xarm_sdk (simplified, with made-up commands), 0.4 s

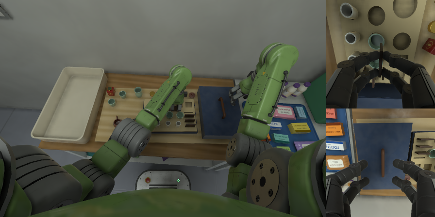R 448 -351 279, 0 0 -100, 0 100 0, 43, tips 18 -30 147, 18 30 147, -18 30 147, -18 -30 147. L 490 -65 141, -1 1 -100, 100 0 -1, 2, tips 18 10 146, 18 -8 146, -18 -10 146, -18 8 146. Base. Head 0 62. Camera 98 -1 859, 47 0 -88, 0 -100 0
right.set_servo_cartesian([447.6, -351.2, 279.1, -179.9, -0.1, 180.0])
right.set_gripper_position(293)
right.move_thumb(18.4, -29.9, 146.8)
right.move_index(18.4, 29.5, 146.9)
right.move_middle(-18.4, 29.6, 146.9)
right.move_ring(-18.4, -30.0, 146.7)
left.set_servo_cartesian([490.3, -65.1, 140.5, -179.3, -0.8, 89.9])
left.set_gripper_position(13)
left.move_thumb(18.5, 9.5, 145.9)
left.move_index(18.4, -8.4, 146.0)
left.move_middle(-18.4, -9.6, 146.1)
left.move_ring(-18.4, 8.1, 146.4)
base.move(0.0, 0.0, 0.0)
head.move(0.1, 62.0)

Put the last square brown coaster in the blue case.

right.set_servo_cartesian([447.5, -351.3, 279.0, -180.0, -0.1, 180.0])
right.set_gripper_position(296)
right.move_thumb(18.4, -29.8, 147.0)
right.move_index(18.4, 30.1, 146.5)
right.move_middle(-18.4, 30.1, 146.5)
right.move_ring(-18.4, -29.5, 147.0)
left.set_servo_cartesian([501.6, -152.2, 125.3, -179.6, -0.3, 89.9])
left.set_gripper_position(0)
left.move_thumb(18.5, 5.2, 144.0)
left.move_index(18.4, -1.7, 143.1)
left.move_middle(-18.4, -1.7, 142.9)
left.move_ring(-18.4, 0.2, 142.9)
base.move(0.1, 0.0, 0.0)
